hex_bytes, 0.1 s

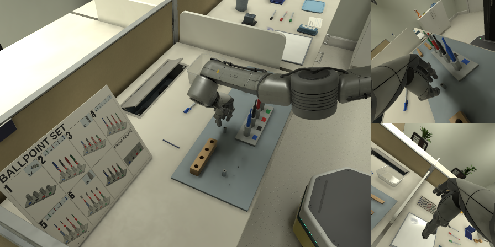R 478 447 1379, 0 100 0, -89 0 46, 104, tips 9 -10 133, 25 112 135, 7 113 135, -11 113 131. L 141 797 857, 5 100 3, -60 5 -80, 23, tips 15 -31 134, 26 -70 135, 6 -71 135, -11 -44 71. Base. Camera 865, 0 69 73, 100 -1 0

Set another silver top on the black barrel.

800800800800800800000800800800800800800800800800800800800800800800800800800C72800800800800800800800800800800800800800800800
